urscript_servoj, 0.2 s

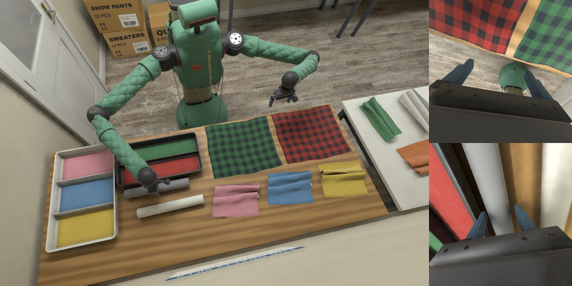R joints 90 57 -84 86 -91 95 -55, 857 -460 42, 0 0 -100, 100 -9 0, 59. L joints 67 68 -44 126 98 -115 57, 578 376 144, 0 0 -100, 0 -100 0, 110. Torso joints 455. Base. Camera 1240 -247 1272, -41 13 -90, 29 96 1
servoj([1.5687, 0.9876, -1.4686, 1.5067, -1.5809, 1.6667, -0.9657]) # right
rq_move(117) # right
servoj([1.1718, 1.1803, -0.7617, 2.2026, 1.7072, -2.0062, 0.9908]) # left
rq_move(0) # left
set_torso([0.455])
set_base([0.000, 0.000, 0.0000])

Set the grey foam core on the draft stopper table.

servoj([1.5628, 0.9877, -1.4705, 1.5097, -1.5877, 1.6588, -0.9634]) # right
